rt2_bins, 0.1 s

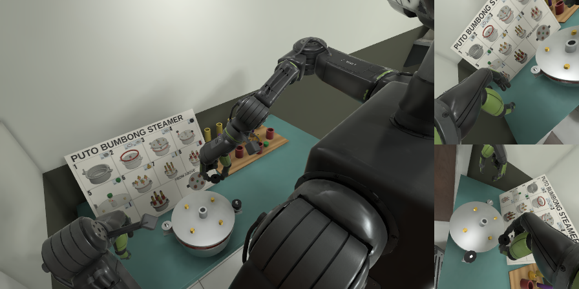R 365 88 999, 0 0 -100, 59 81 0, 13, tips 15 28 124, 15 66 125, 6 45 63, -10 42 57, -22 41 52. L 370 367 971, 0 0 -100, -93 36 0, 36, tips 15 -21 124, 24 -72 125, 7 -72 125, -10 -40 66, -21 -39 60. Base. Camera 11 356 1470, 61 -49 -62, -66 -75 -6

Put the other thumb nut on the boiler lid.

0 129 144 127 128 128 132 255 128 128 128 128 128 128 128 128 128 128 128 128 128 128 128 128 128 128 128 128 128 160 128 128 128 128 128 128 128 128 128 128 128 128 128 128 128 128 128 128
